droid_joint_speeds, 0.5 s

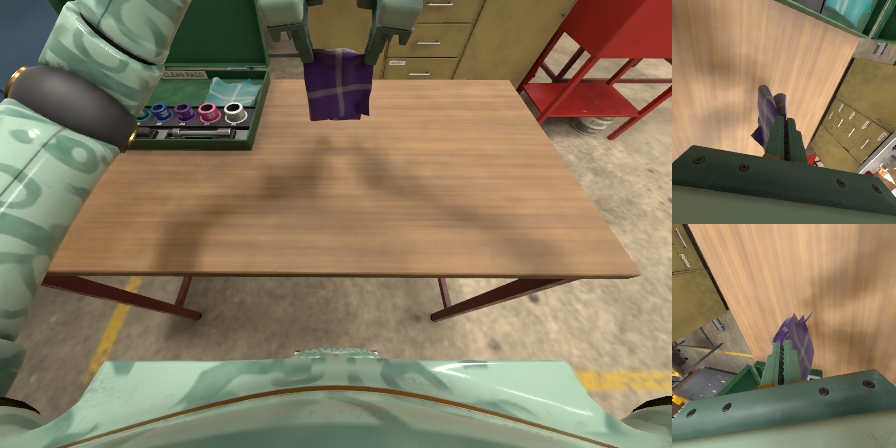R joints 124 22 -92 86 119 -95 2, 620 -62 200, 40 14 -91, -92 1 -40, 3. L joints 97 12 -51 84 111 -138 18, 620 48 203, 40 -14 -91, 91 0 40, 4. Torso joints 217. Base. Head 0 60. Camera 188 -1 383, 50 0 -87, 0 -100 0

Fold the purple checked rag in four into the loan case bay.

[0.00, 0.00, 0.00, -0.01, 0.00, 0.00, 0.00, 0.95, 0.00, 0.00, 0.00, 0.00, 0.00, 0.00, -0.01, 1.00, 0.000, 0.047, 0.241, -0.003, 0.00, 0.00]
